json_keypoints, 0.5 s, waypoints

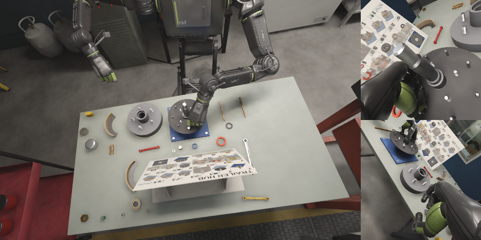R 321 -403 1014, 1 -1 -100, 77 64 0, 15, tips 17 26 106, 17 68 108, 6 44 74, -10 40 66, -21 39 60. L 501 20 922, -1 -2 -100, -90 43 0, 5, tips 18 -32 106, 18 -61 107, 6 -43 71, -10 -40 63, -22 -39 57. Base. Camera 857 77 1761, -39 -14 -91, -9 99 -11
{"right": {"points": [319.4, -401.4, 1133.8, 307.6, -413.6, 1013.7, 334.3, -391.5, 1013.8], "thumb": [17.4, 26.0, 106.4], "index": [17.2, 67.6, 108.0], "middle": [6.3, 43.7, 73.9], "ring": [-10.0, 40.3, 65.9], "little": [-21.1, 39.2, 59.7]}, "left": {"points": [502.2, 22.8, 1042.3, 489.4, 25.7, 922.3, 512.3, 14.9, 922.3], "thumb": [17.8, -31.9, 105.9], "index": [18.5, -61.1, 106.6], "middle": [6.4, -43.4, 70.6], "ring": [-9.7, -40.0, 63.0], "little": [-21.6, -39.4, 56.8]}, "base": [0.0, 0.0, 0.000]}

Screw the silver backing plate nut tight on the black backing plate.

{"right": {"points": [319.9, -401.2, 1133.6, 308.3, -413.3, 1013.5, 334.7, -391.5, 1013.7], "thumb": [17.4, 26.4, 105.9], "index": [16.8, 67.5, 107.7], "middle": [6.3, 43.4, 73.8], "ring": [-10.1, 40.3, 65.7], "little": [-21.3, 39.4, 58.2]}, "left": {"points": [500.9, 21.2, 1042.4, 491.4, 22.2, 922.4, 510.2, 15.6, 922.5], "thumb": [19.8, -51.2, 96.4], "index": [21.7, -45.4, 98.3], "middle": [6.5, -43.3, 70.1], "ring": [-9.6, -40.4, 62.1], "little": [-20.6, -40.3, 55.5]}}
